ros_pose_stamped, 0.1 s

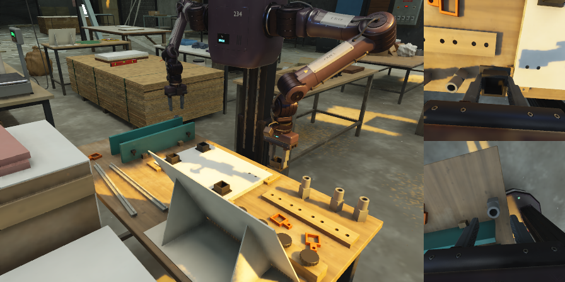R 94 -374 128, 0 1 -100, -97 26 0, 56. L 267 329 121, 0 0 -100, -13 -99 0, 41. Base. Camera 1128 744 625, -70 -58 -42, -65 76 1
right_pose: {position: {x: 0.0938, y: -0.3738, z: 0.1276}, orientation: {x: -0.609, y: 0.793, z: 0.002, w: 0.002}}
right_gripper: {position: 0.0559}
left_pose: {position: {x: 0.2666, y: 0.3295, z: 0.1209}, orientation: {x: -0.998, y: 0.066, z: 0.001, w: 0.001}}
left_gripper: {position: 0.0409}
base: {forward: 0.0000, left: 0.0000, turn_left: 0.000}

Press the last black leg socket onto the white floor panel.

right_pose: {position: {x: 0.0940, y: -0.3739, z: 0.1274}, orientation: {x: -0.609, y: 0.793, z: 0.002, w: 0.002}}
left_pose: {position: {x: 0.2515, y: 0.2801, z: 0.1075}, orientation: {x: -0.998, y: 0.067, z: 0.000, w: 0.000}}
left_gripper: {position: 0.0015}
base: {forward: -0.0001, left: 0.0001, turn_left: 0.000}
